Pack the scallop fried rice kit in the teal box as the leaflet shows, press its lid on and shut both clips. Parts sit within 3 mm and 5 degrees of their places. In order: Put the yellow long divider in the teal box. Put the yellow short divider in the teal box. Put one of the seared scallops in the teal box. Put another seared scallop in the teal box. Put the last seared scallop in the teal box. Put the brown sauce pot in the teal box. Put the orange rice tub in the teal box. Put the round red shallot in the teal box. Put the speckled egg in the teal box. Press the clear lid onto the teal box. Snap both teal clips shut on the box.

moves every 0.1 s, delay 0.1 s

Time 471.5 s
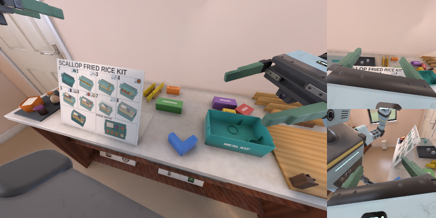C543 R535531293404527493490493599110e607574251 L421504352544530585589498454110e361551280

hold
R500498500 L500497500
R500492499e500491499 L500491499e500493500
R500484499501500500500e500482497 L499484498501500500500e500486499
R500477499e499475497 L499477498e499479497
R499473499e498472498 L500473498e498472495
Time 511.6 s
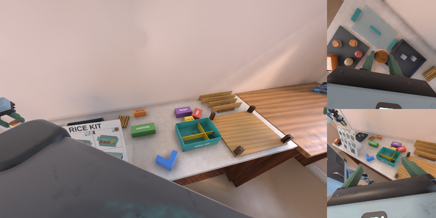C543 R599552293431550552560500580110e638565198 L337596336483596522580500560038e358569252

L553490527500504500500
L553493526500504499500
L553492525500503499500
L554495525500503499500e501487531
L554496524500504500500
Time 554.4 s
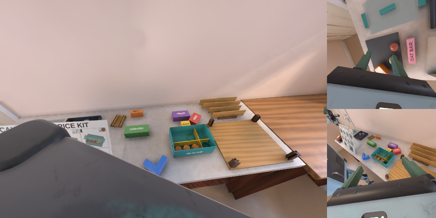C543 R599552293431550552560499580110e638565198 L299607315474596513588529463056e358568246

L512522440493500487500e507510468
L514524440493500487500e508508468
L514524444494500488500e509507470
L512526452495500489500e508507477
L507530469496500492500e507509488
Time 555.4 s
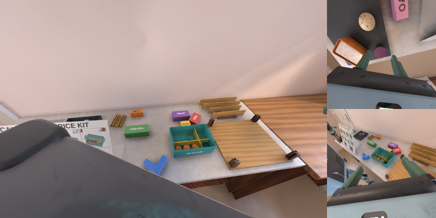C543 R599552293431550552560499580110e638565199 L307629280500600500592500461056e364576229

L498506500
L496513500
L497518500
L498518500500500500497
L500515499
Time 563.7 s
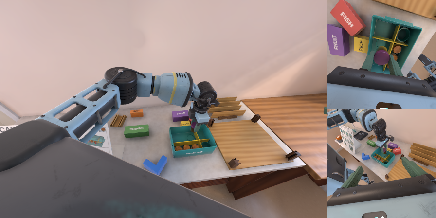C543 R599552293431550552560499580110e638564198 L540617342500600500512500401039e465549332

L498516502
L498524502
L499529501
L500531500
L500530499
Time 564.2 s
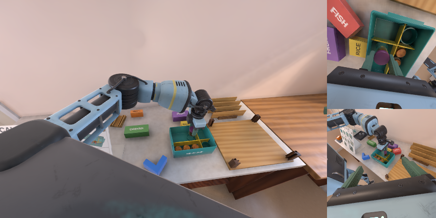C543 R599552293431550552560500580110e638565198 L539631342500600500512500401039e466556331

L500522499
L500513500
L500505500
hold
L500500500
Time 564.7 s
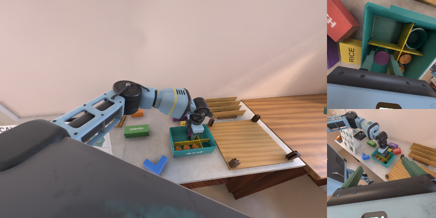C543 R599552293431550552560499580110e638565198 L539637342500600500512500401039e467560330

hold
L500500500500500500509
hold
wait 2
L500498500
L500486500
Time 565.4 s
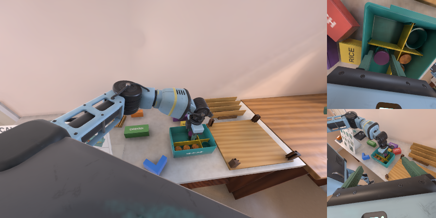C543 R599552293431550552560500580110e638565198 L539637342500600500512500401048e466560331

L500471500
L497459501501499500500
L490455505502497498526
L471460516507493494500
L452467526512489491500
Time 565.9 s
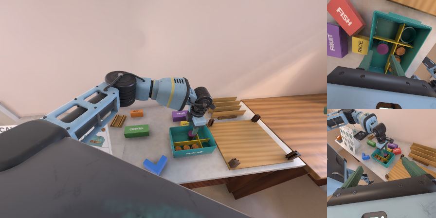C543 R599552293431550552560499580110e637565198 L536619344503600504515503401059e455548334

L442471531513487489500
L439473532513486489500e424482497
L438475531513486490500
L437476529513486492500
L434481526512486495500
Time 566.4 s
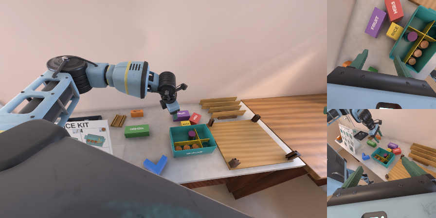C543 R599552293431550552560499580110e638565199 L504604361518593531542522412074e415540332

L432482525511486497500e441497476
L430483521510486498500e445499471
L429483517509486499500e448502467
L427483513506486500500e452504464
L427487508503486501500e457506463
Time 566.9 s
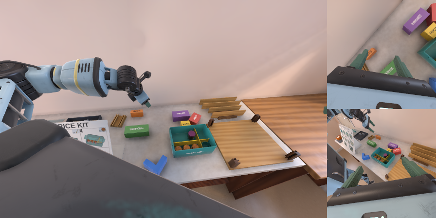C543 R599552293431550552560499580110e638565199 L466594373511584553564534431074e385540316

L427485505502486502500
L427485503501486502500
L425487502500485502500
L423488502500484502500
L425488502501485502500
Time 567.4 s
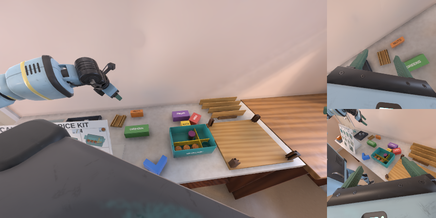C543 R599552293431550552560499580110e638565198 L425586375494583556579537452074e367546294

L426489502501485502500
L426491498500485502500
L426493495500485502500e488511472
L426494491501485502500e490513472
L426497489501486501500e492514472
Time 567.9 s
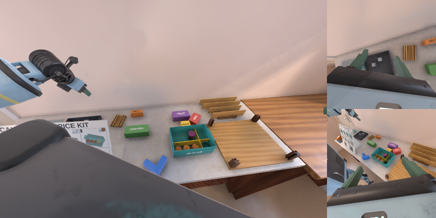C543 R599552293431550552560500580110e638564198 L384581374477582552588540476074e359551277

L426498486501486501500
L426503484501485501500
L427503482501485501500
L428504481501486501500e498509483
L429506480502487501500
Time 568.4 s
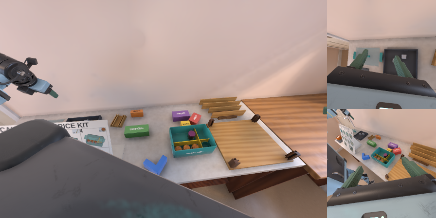C543 R599552293431550552560500580110e638565198 L343581366463581545591541501074e357556266

L430509478502487501500
L435511472501487500500e499505487
L440513466501487498500e500508485
L448516458502488495500e500509480
L454519450502488493500e500509477
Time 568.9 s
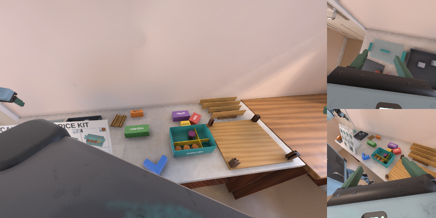C543 R599552293431550552560499580110e638565198 L307588350454581537589539525074e356560257

L460520443501488491500e502511474
L465523440501488490500e503512474
L471527439502489490500e504513473
L477530439503489490500e506515472
L483532438504489490500e508517471
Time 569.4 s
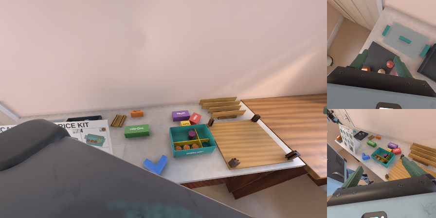C543 R599553293431550552560499580110e638565199 L288601319463588530587521545074e358567243

L487534437505490490500e510519471
L489535439505490490500
L491535446504491491500
L494535463502494494500
L497533481501497497500
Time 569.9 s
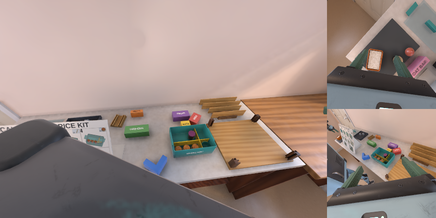C543 R599552293431550552560499580110e638565199 L281622286474591532579501562074e363575232

L499520494
L500506499
hold
hold
L501511500e501508504
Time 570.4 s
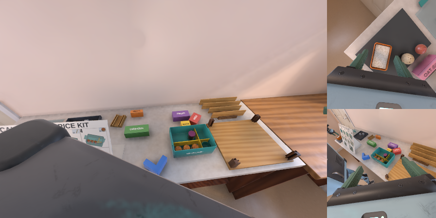C543 R599552293431550552560500580110e638565199 L281627284474591532578500562074e363577231

L501520501500501499497
L501518501
L500510501500500500500
L501505500500500501497
hold
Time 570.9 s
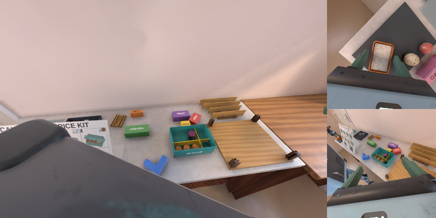C543 R599552293431550552560499580110e638565198 L281634284475591532579500562068e364580233

L500500500
L499500500500500500497
hold
L500500500500500500497
hold
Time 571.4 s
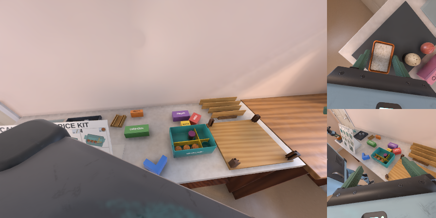C543 R599552293431550552560499580110e638565198 L281634284475591532579500562062e364580233

L500500500500500500497
hold
L500500500500500500497
hold
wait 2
L501486500
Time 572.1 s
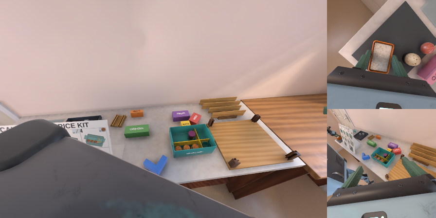C543 R599552293431550552560499580110e638565198 L281634284475591532579500562058e364580233

L501471500
L501460501
L501454502e495484496
L503455510500502500500
L506462521500504499500
